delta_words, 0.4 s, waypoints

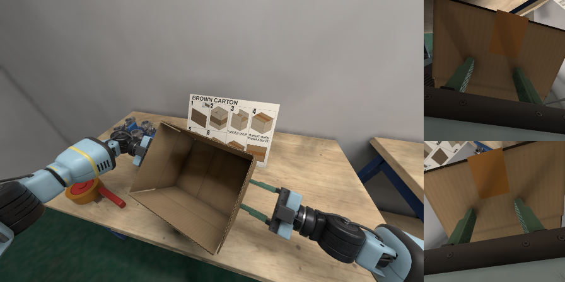R 109 391 206, -84 10 53, -36 63 -69, 65. L -155 398 338, 93 16 -34, 36 -64 68, 66. Base. Head 0 41. Camera 1333, 0 66 75, 100 0 0

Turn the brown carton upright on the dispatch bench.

R left 7 down 21 near 1 tipnear 18 tipleft 4 close 1 L right 11 down 17 near 1 tipnear 15 ccw 2 tipleft 8 close 2 B500500500
